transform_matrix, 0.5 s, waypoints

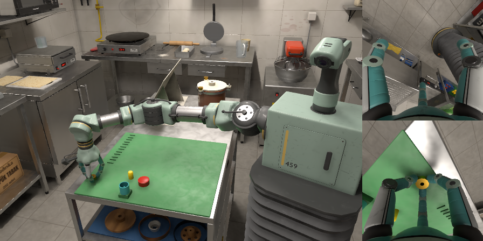R 321 -762 24, 0 0 -100, -74 -68 0, 23, tips 0 -20 146, 17 9 146, -16 10 146. L 490 235 303, 0 0 -100, 0 -100 0, 142, tips 0 82 147, 71 -41 147, -71 -41 147. Base. Camera 888 115 779, -72 -52 -46, -58 82 -3
right matrix: 0.676 -0.737 -0.001 0.321 -0.737 -0.676 -0.002 -0.762 0.001 0.002 -1.000 0.024; gripper: 0.023; thumb: 0.000 -0.020 0.146; index: 0.017 0.009 0.146; middle: -0.016 0.010 0.146
left matrix: 1.000 -0.001 0.000 0.490 -0.001 -1.000 0.000 0.235 0.000 0.000 -1.000 0.303; gripper: 0.142; thumb: 0.000 0.082 0.147; index: 0.071 -0.041 0.147; middle: -0.071 -0.041 0.147
base: 0.000 0.000 0.000

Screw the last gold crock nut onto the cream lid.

right matrix: 0.773 -0.635 -0.002 0.315 -0.635 -0.773 -0.001 -0.756 -0.001 0.002 -1.000 0.087; gripper: 0.008; thumb: 0.000 -0.007 0.141; index: 0.001 0.001 0.138; middle: 0.000 0.000 0.138
left matrix: 1.000 -0.001 0.001 0.490 -0.001 -1.000 -0.001 0.236 0.001 0.001 -1.000 0.303
